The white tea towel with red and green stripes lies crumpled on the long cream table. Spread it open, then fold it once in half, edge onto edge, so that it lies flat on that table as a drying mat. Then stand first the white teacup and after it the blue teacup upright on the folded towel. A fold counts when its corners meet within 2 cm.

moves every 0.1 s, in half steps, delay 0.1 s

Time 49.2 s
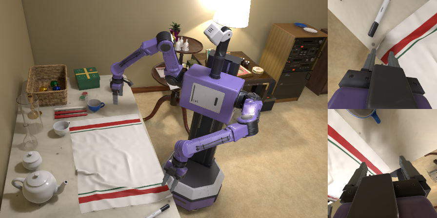C536 R455749606499600499511501599094e520642601 L539762453476592468415496553038e628694501

R388496517500458519500 L493472507498418499500
R420498511499472513500 L493472507497420501500
R458500507499484509500 L495476508497432501500
L498482506497450501500
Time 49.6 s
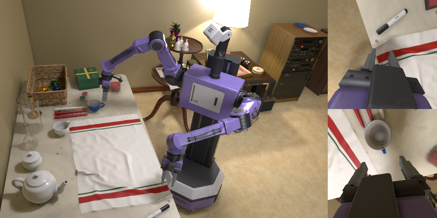C536 R435747609488599498484500599094e510645607 L538757454493591460401497510038e618691506

R496500500 L501488503500472500500
hold
L500498500500496500500
hold
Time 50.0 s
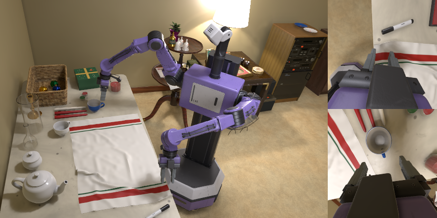C536 R432747610486599497481500598094e509645608 L538755454502591459401497487038e613691510

hold
R498516499
R494534498
R486564496
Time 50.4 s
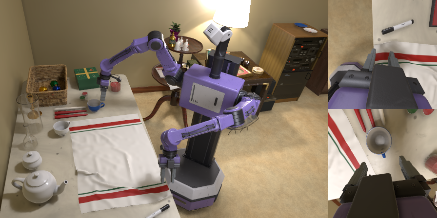C536 R432747610486599497482500598094e509645608 L538755454502591459401497487038e612691510

R478584493501498498500
R472582492
R466566490
R460542492
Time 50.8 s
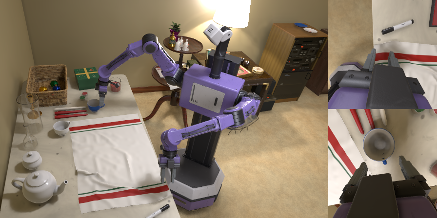C536 R429760609487599498481500598094e501651607 L538755455502591459401497487038e613691510

R458526492
R458518492
R462514493
R474508493
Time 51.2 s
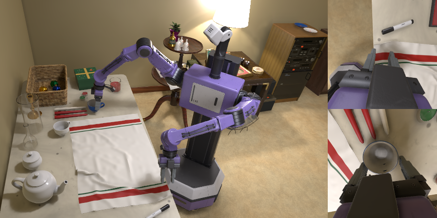C536 R422766607487599498481500598094e494657606 L538755454502591459401497487038e613691510

hold
hold
hold
hold
